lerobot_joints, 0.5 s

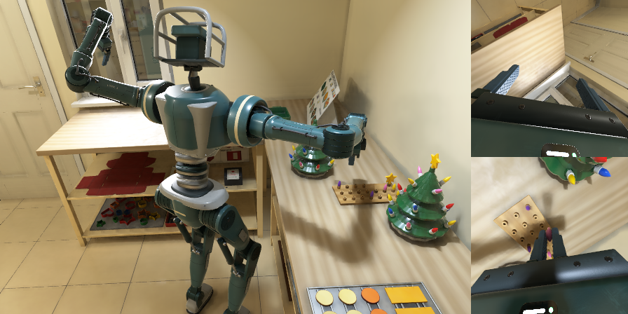R joints 69 102 -80 109 -90 63 -99, 358 -513 144, 27 2 -96, 92 28 27, 11. L joints 62 141 -24 102 88 -108 -32, 83 632 538, 5 64 -77, -2 77 64, 110. Torso joints 427. Base. Camera -808 -734 835, 71 49 -51, 54 -84 -5
{"right_j1.pos": 69.5, "right_j2.pos": 102.4, "right_j3.pos": -80.2, "right_j4.pos": 109.4, "right_j5.pos": -90.0, "right_j6.pos": 63.2, "right_j7.pos": -98.8, "right_grip.pos": 10, "left_j1.pos": 62.4, "left_j2.pos": 140.7, "left_j3.pos": -23.9, "left_j4.pos": 101.9, "left_j5.pos": 87.8, "left_j6.pos": -108.1, "left_j7.pos": -32.0, "left_grip.pos": 100, "t1.pos": 427.1, "forward.pos": 0.0, "left.pos": 0.0, "turn_left.pos": 0.0}

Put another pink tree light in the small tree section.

{"right_j1.pos": 77.4, "right_j2.pos": 110.7, "right_j3.pos": -79.3, "right_j4.pos": 126.9, "right_j5.pos": -84.1, "right_j6.pos": 53.9, "right_j7.pos": -81.1, "right_grip.pos": 8, "left_j1.pos": 62.4, "left_j2.pos": 140.7, "left_j3.pos": -23.9, "left_j4.pos": 101.8, "left_j5.pos": 87.8, "left_j6.pos": -108.1, "left_j7.pos": -32.1, "left_grip.pos": 100, "t1.pos": 426.9, "forward.pos": -0.1, "left.pos": 0.0, "turn_left.pos": 0.0}
